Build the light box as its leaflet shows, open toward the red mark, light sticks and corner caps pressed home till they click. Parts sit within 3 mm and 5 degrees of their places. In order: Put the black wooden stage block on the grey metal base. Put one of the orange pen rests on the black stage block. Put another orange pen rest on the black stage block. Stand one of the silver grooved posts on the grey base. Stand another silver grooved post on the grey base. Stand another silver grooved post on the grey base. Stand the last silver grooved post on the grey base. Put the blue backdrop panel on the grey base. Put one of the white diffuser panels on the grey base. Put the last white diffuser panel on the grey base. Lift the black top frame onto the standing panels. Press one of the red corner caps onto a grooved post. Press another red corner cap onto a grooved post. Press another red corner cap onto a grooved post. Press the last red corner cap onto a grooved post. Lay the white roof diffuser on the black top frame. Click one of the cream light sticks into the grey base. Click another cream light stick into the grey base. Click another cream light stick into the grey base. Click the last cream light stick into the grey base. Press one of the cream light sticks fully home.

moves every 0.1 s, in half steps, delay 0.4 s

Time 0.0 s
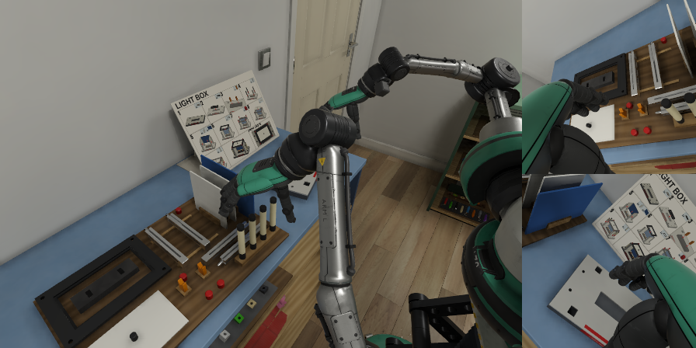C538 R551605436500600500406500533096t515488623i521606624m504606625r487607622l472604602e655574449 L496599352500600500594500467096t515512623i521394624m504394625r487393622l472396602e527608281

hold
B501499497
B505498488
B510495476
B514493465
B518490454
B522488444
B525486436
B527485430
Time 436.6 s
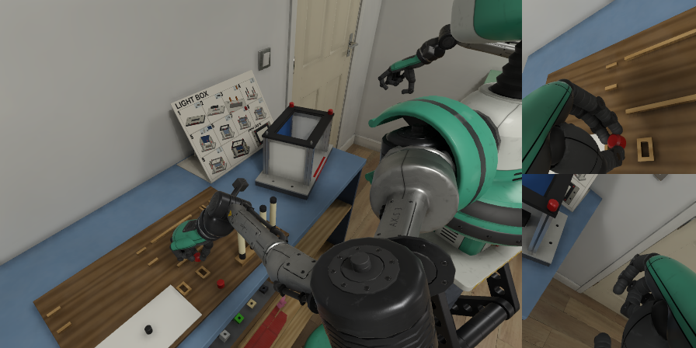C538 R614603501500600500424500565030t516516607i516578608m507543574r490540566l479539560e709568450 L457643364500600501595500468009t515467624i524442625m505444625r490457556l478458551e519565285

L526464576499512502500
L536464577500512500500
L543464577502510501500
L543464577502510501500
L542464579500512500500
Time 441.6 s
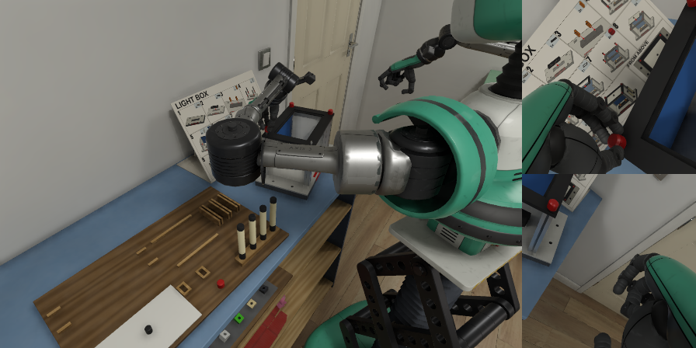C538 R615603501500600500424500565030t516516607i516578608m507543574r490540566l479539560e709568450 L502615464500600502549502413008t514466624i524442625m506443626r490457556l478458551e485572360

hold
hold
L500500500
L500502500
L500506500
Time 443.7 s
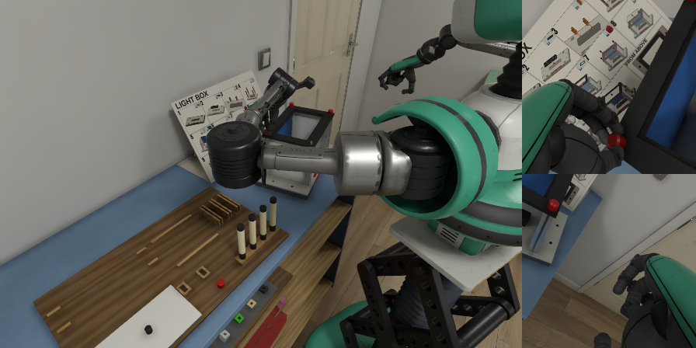C538 R615603501500600500424500565030t516516607i516578608m507543574r490540566l479539560e709568450 L502618464500600503549503413008t514467624i524443625m506444626r490457556l478458551e485573360

L500494500
hold
hold
Lt504482494m500506497
hold
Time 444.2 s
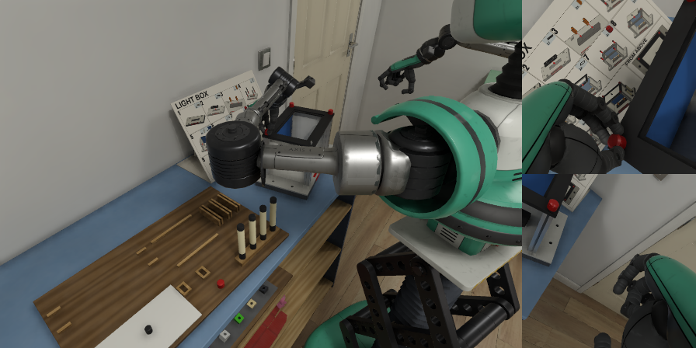C538 R614603501500600500424500565030t516516607i516578608m507543574r490540566l479539560e709568450 L502618464500600502549502413008t514467624i524443625m506444626r490457556l478458551e485573360

hold
hold
L500498500
L501500498
L502502499t504482494i496513495
L502504499
hold
L500504500
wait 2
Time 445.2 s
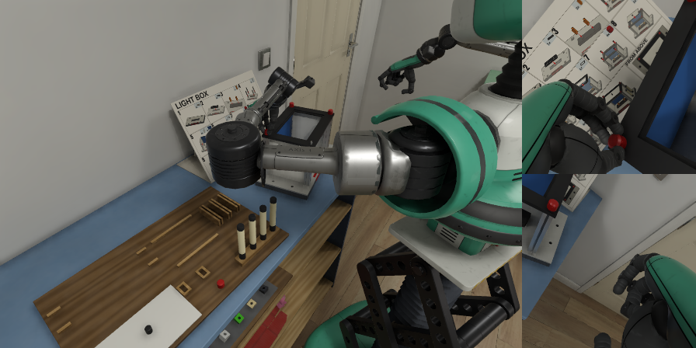C538 R614603501500600500424500565030t516516607i516578608m507543574r490540566l479539560e709568450 L502618464500600503549502413008t515467624i524443625m506444626r490457556l478458551e485573360

hold
Lt502491497i499506497m500503498
Lt499500500i500501500m500501500
Lt500501500i500499500m500499500
Lt500501500i500498500m500498500
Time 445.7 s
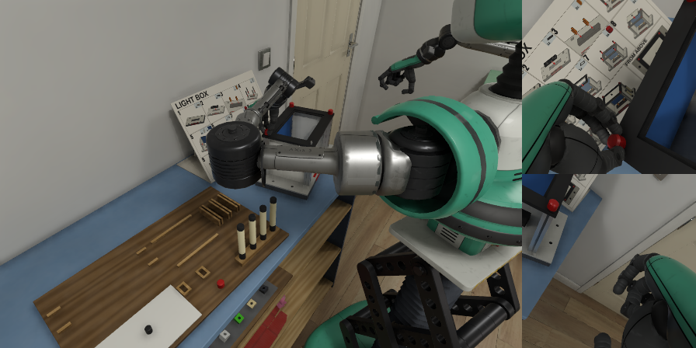C538 R615603501500600500424500565030t516516607i516578608m507543574r490540566l479539560e709568450 L502618464500600503549502413009t515467624i523442625m506444626r490457556l478458551e485573360

Lt501502500i500498500m500498500
Lt501502500i499497500m500497500
Lt500508500i500491500m500488500r500502503l501502502
Li500491500r500503504l501503503
Lt500505500r500502507l500502506
Li501498500
Lm501499500r500500504l500500503
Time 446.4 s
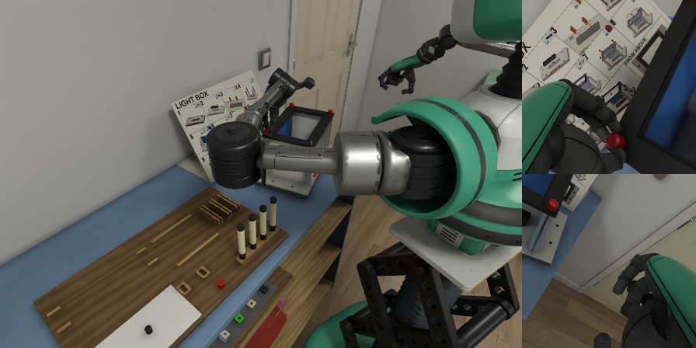C538 R614603501500600500424500565030t516516607i516578608m507543574r490540566l479539560e709568450 L502618464500600502549502413015t515470624i523439626m506441626r490457556l478458551e485573360

Lr500500502l501500502
Lr500500502
Ll500500502
Lr500500501
hold
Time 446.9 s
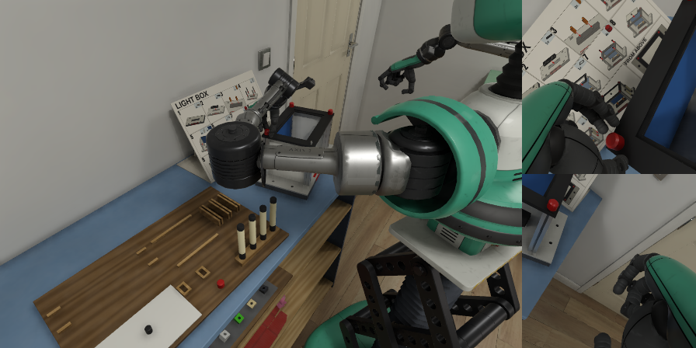C538 R615603501500600500424500565030t516516607i516578608m507543574r490540566l479539560e709568450 L502618464500600502549502413032t515477624i524430625m506429626r490460564l478461557e485573360

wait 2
L500496500
L501488498
L502480499e500486500
L501474498
L499468498
L494470492500498500500
L488470484500496500500
L473478463498490499500
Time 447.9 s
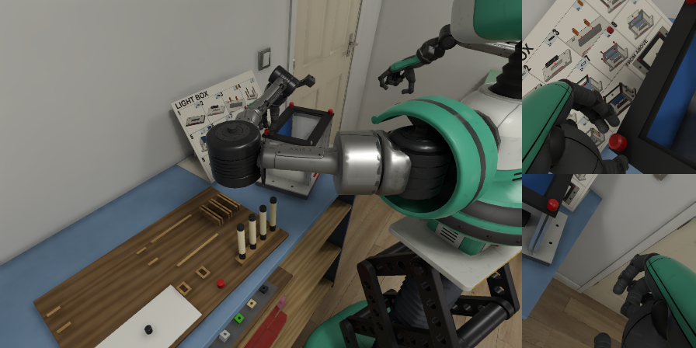C538 R614603501500600500424500565030t516516607i516578608m507543574r490540566l479539560e709568450 L502616464500600502549502413032t515477624i524430625m507429626r490460566l479461560e485572360

L460484443498484499500
L452488428498480499500
L446490420498478499500
L443494417498478499500
L443496415498478499500
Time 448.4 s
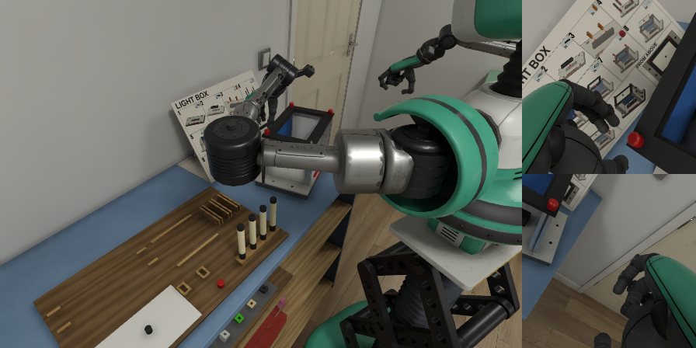C538 R615603501500600500424500565030t516516607i516578608m507543574r490540566l479539560e709567450 L499609460500600502553502415032t515477624i524430625m507429626r490460566l479461560e485569356

L445498416498478499500
L446502418498478499500
L453512418498478499500
L457522417498480499500
L459532418498480499500
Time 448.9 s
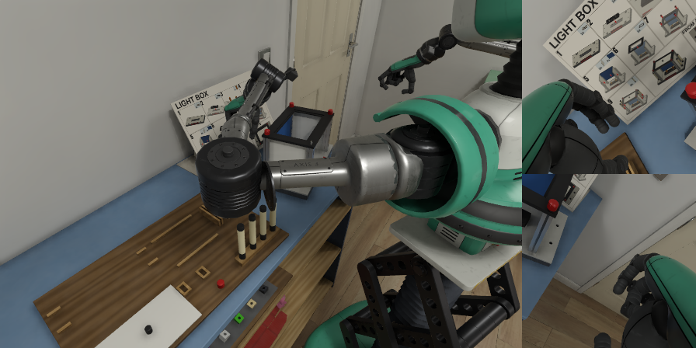C538 R614603501500600500424500565030t516516607i516578608m507543574r490540566l479539560e709567450 L485607439500600502568501427032t515477624i524430625m507429626r490460566l479461560e485569336

L461538418498480499500e534502433
L462540416499480502500
L462540414500482500500e541504435
L462536414500482500500
L462536416500482500500
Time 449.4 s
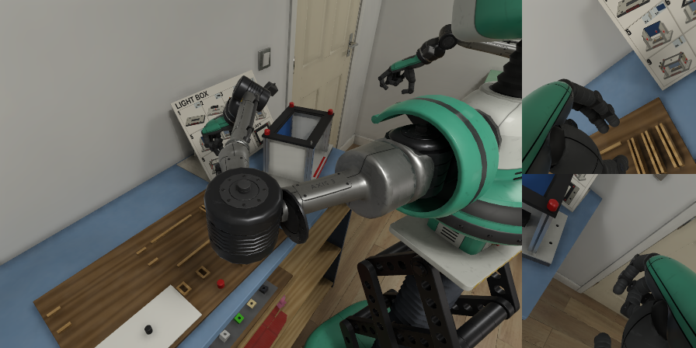C538 R615603501500600500424500565030t516516607i516578608m507543574r490540566l479539560e709567450 L472611416500600501581500442032t515477624i524430625m507429626r490460566l479461560e491568316

L463540419498480499500
L462540421498480499500
L465542419500482500500
L469540418500484500500
L487536430500486500500e538498469
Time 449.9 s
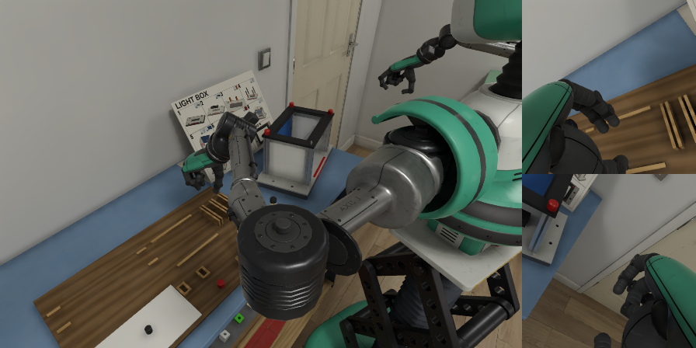C538 R615603501500600500424500565030t516516607i516578608m507543574r490540566l479539560e709568450 L462622394500600501590500457032t515477624i524430625m507429626r490460566l479461560e503568299

L508536442499490502500
L528536452
L541536458
L546534463
L544532463e542496477
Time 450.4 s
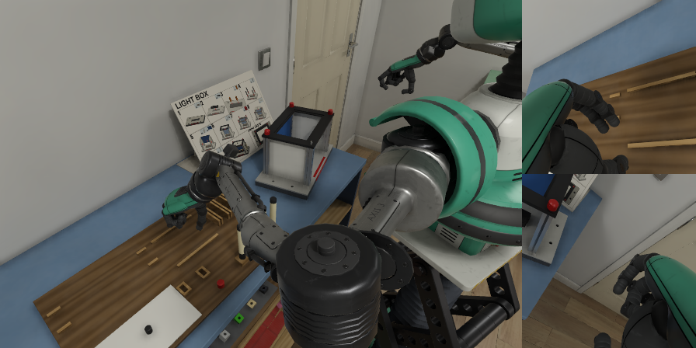C538 R614603501500600500424500565030t516516607i516578608m507543574r490540566l479539560e709568450 L454632373500600501596500472032t515477624i524430625m507429626r490460566l479461560e513566289

L541532464
L538534467
L532536474
L523534484
L511534491
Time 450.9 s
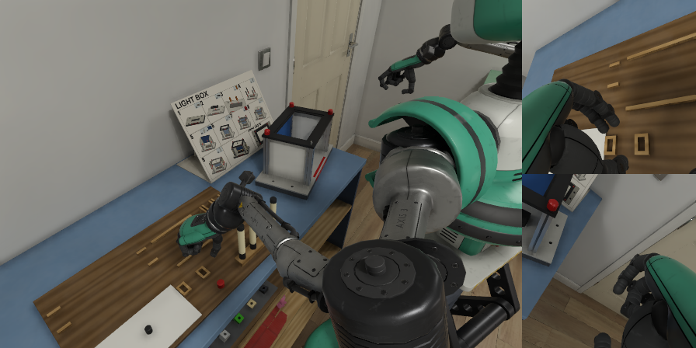C538 R615603501500600500424500565030t516516607i516578608m507543574r490540566l479539560e709568450 L464642361499600500596501473032t515477624i524430625m507429626r490460566l479461560e524564283

L504532495
L501528498
L500522500
L500512500
L500504500
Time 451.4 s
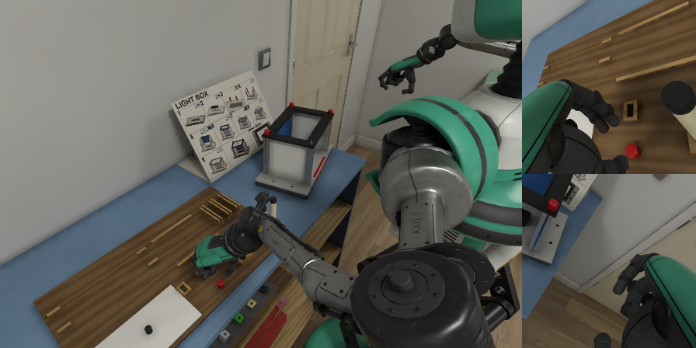C538 R615603501500600500424500565030t516516607i516578608m507543574r490540566l479539560e709568450 L471651355499600500596501474032t515477624i524430625m507429626r490460566l479461560e529564280

hold
L500500500
hold
hold
L500502500
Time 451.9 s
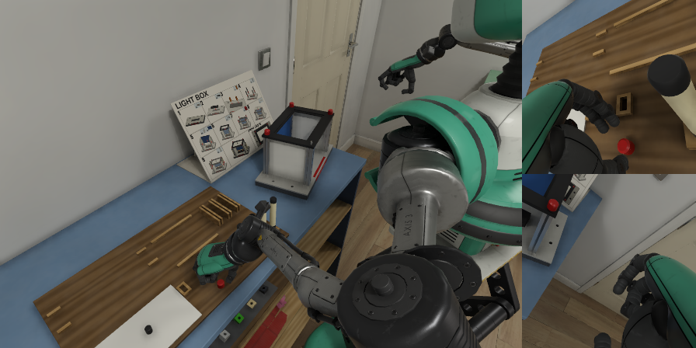C538 R615603501500600500424500565030t516516607i516578608m507543574r490540566l479539560e709568450 L471656355499600500596501474032t515477624i524430625m507429626r490460566l479461560e527566281

L502504501e502506499
L504506499
L507510498
L507510498
L504512499
L502510501
L500510500
L500510500
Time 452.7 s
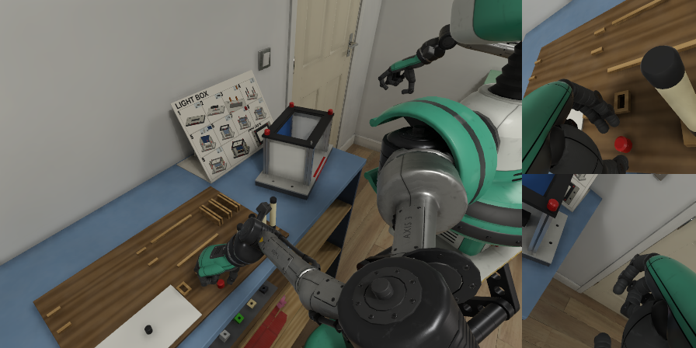C538 R615603501500600500424500565030t516516607i516578608m507543574r490540566l479539560e709568450 L472658355499600500596501474032t515477624i524430625m507429626r490460566l479461560e528567281

L500510500
L500506500
L500504500
hold
hold
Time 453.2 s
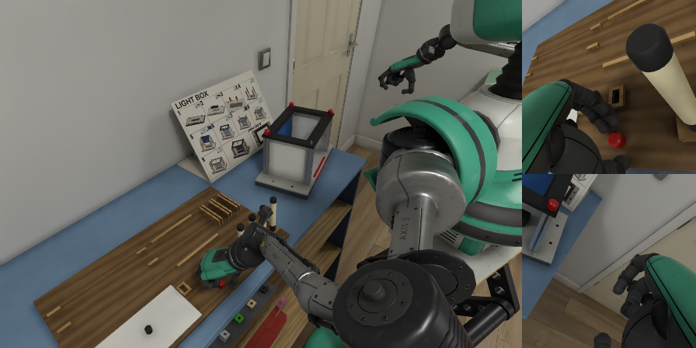C538 R614603501500600500424500565030t516516607i516578608m507543574r490540566l479539560e709568450 L472661355499600500596501473032t515477624i524430625m507429626r490460566l479461560e527568281

hold
Lt500496500i500505500m500506500
hold
Lt500496500i500506500m500506499
Lt500496500i500506500m500506499
Li500506500m500506500
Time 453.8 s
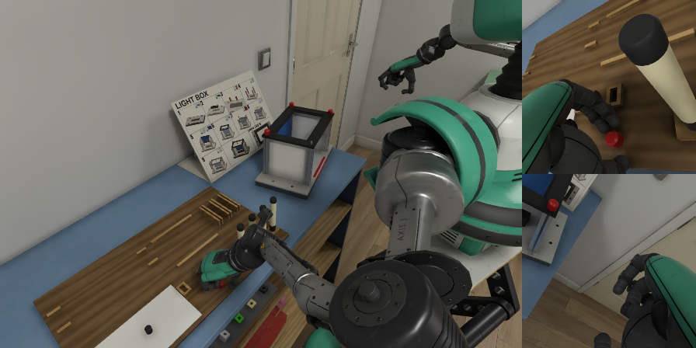C538 R615603501500600500424500565030t516516607i516578608m507543574r490540566l479539560e709568450 L472662355499600500596501474032t515477624i524430625m507430626r490460566l479461560e526569281

Lt500496500i500506500
Lt500496500i500506500m500505500
Lt500496500i500506500m500506500
Lt500499500i500502500m500501500
Lt501492498i499504498m499503498r500500499l500500499
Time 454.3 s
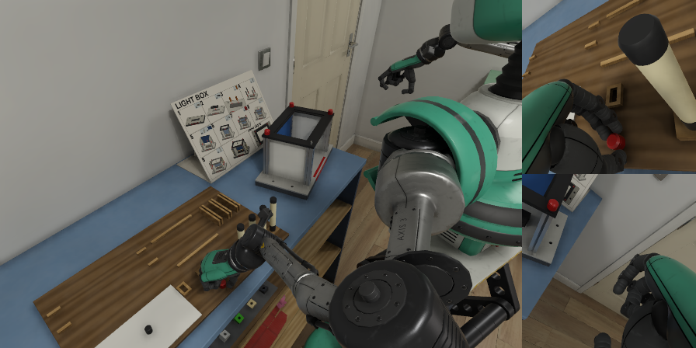C538 R615603501500600500424500565030t516516607i516578608m507543574r490540566l479539560e709568450 L472662355499600500596501474016t515471624i524440626m507440625r490460566l479461560e526569281

Lt502483495i498507497m499506496r500500497l501500497
Lt502479493i497510496m499509496
Lm500508496r500500497l501499497
Lt502480493i498511496m500510496r500500497
Ll500500498
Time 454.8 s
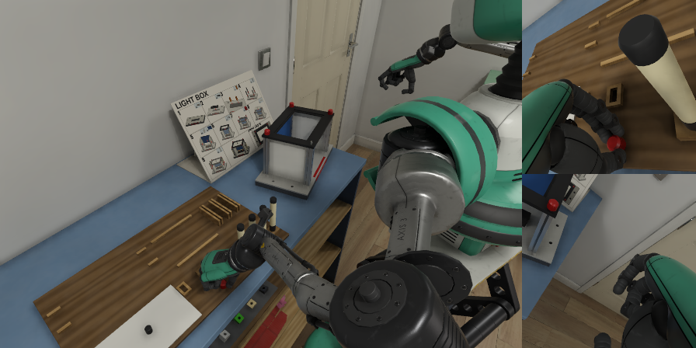C538 R615603501500600500424500565030t516516607i516578608m507543574r490540566l479539560e709568450 L472662355499600500596501474011t515469624i524444626m506443625r490460565l479461559e526569281

Lr500500497l500500498
hold
Lr500499497l500499498
L500498500
L500494500
